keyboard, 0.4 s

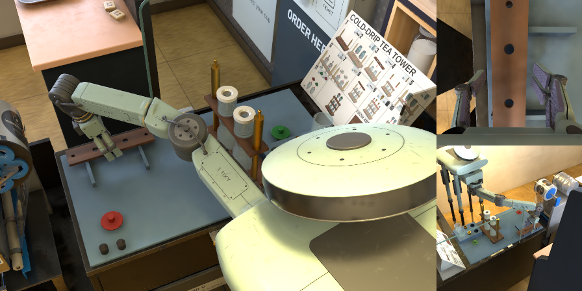R -324 1067 972, 29 95 11, 39 -1 -92, 81. Base. Camera 1111, 0 74 67, 100 0 0

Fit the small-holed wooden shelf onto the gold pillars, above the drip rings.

> x33
